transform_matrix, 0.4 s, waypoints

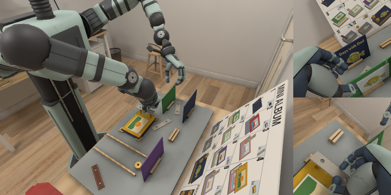R 470 -25 58, -25 -7 -97, 15 98 -11, 8, tips 14 24 91, 15 52 92, 5 38 54, -9 36 48. L 532 114 124, -4 -43 -90, -99 17 -4, 30, tips 12 -18 104, 17 -61 105, 3 -60 105, -11 -61 102. Base. Camera 709 -464 534, -37 68 -63, 91 42 -8
right matrix: -0.957 0.153 -0.246 0.470 0.176 0.981 -0.075 -0.025 0.231 -0.115 -0.966 0.058; gripper: 0.008; thumb: 0.014 0.024 0.091; index: 0.015 0.052 0.092; middle: 0.005 0.038 0.054; ring: -0.009 0.036 0.048
left matrix: -0.165 -0.986 -0.039 0.532 -0.888 0.165 -0.429 0.114 0.429 -0.036 -0.903 0.124; gripper: 0.030; thumb: 0.012 -0.018 0.104; index: 0.017 -0.061 0.105; middle: 0.003 -0.060 0.105; ring: -0.011 -0.061 0.102
base: 0.000 0.000 0.000

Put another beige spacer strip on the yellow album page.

right matrix: -0.951 0.150 -0.269 0.470 0.179 0.980 -0.084 -0.025 0.251 -0.128 -0.960 0.048; gripper: 0.000; thumb: 0.014 0.028 0.089; index: 0.015 0.047 0.090
left matrix: -0.165 -0.986 -0.039 0.532 -0.888 0.166 -0.428 0.114 0.428 -0.035 -0.903 0.124; thumb: 0.013 -0.018 0.104; index: 0.017 -0.060 0.105
